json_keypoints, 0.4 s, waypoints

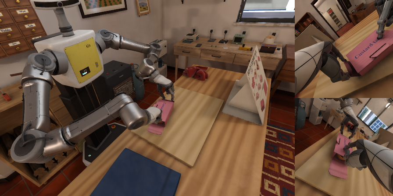R 614 -139 53, 3 17 -99, 17 97 17, 0, tips 27 85 102, 31 119 131, 5 44 70, -11 41 63. L 616 79 61, 23 -4 -97, -96 17 -23, 26, tips 14 -21 134, 16 -81 135, 6 -47 80, -11 -44 72. Base. Camera 824 -561 581, -38 70 -61, 90 42 -8
{"right": {"points": [610.4, -159.0, 171.7, 612.1, -148.5, 51.7, 615.5, -129.1, 55.2], "thumb": [27.1, 85.2, 102.4], "index": [31.1, 118.5, 131.2], "middle": [5.4, 43.8, 70.2], "ring": [-10.7, 40.6, 63.0]}, "left": {"points": [588.7, 83.3, 177.8, 593.7, 82.6, 55.7, 638.0, 74.7, 66.3], "thumb": [13.8, -21.3, 134.0], "index": [16.2, -80.9, 135.4], "middle": [6.3, -46.5, 80.2], "ring": [-10.8, -43.7, 71.6]}, "base": [0.0, 0.0, 0.000]}

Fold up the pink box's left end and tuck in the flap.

{"right": {"points": [610.3, -156.4, 165.1, 611.5, -149.7, 44.9, 614.8, -130.2, 47.7], "thumb": [27.6, 85.3, 102.4], "index": [30.5, 108.6, 133.5], "middle": [5.6, 43.6, 69.4], "ring": [-10.6, 40.6, 63.3]}, "left": {"points": [590.6, 77.8, 175.9, 595.3, 77.2, 53.8, 640.3, 71.1, 64.4], "thumb": [13.8, -20.3, 134.0], "index": [16.1, -79.8, 135.0], "middle": [6.2, -46.7, 80.5], "ring": [-10.8, -43.7, 71.7]}, "base": [0.1, 0.0, 0.000]}
